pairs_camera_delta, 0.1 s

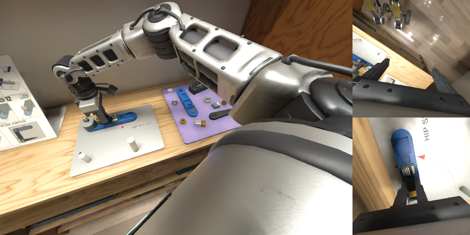R -296 0 503, 0 64 77, 34 73 -60, 21. L -404 122 3, 0 64 77, -74 51 -43, 110. Base. Head -42 50. Camera 434, 0 -64 -77

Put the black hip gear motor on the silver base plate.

R: position x=+0 y=+1 z=+1 rotation rx=+0.0 ry=+0.2 rz=+0.2 grip=-21 | L: position x=+0 y=+0 z=+0 | base forward=+0 left=+0 turn_left=+0.0 | head pan=+0.1 tilt=+0.0
